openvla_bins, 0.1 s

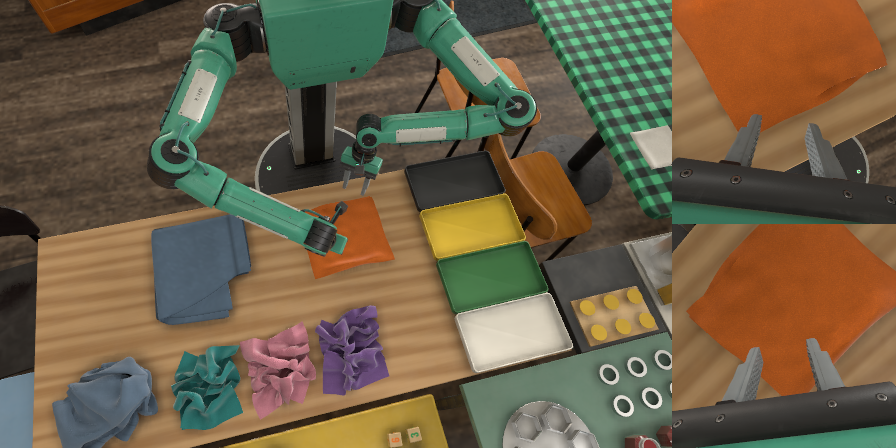R -18 48 1302, 11 9 99, 92 36 -13, 48. L 56 -110 1377, -16 67 73, -92 -36 13, 48. Base. Camera 1293, 3 -41 -91

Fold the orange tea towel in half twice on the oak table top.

134 133 130 128 122 115 110 123 131 130 128 122 115 110 128 128 128
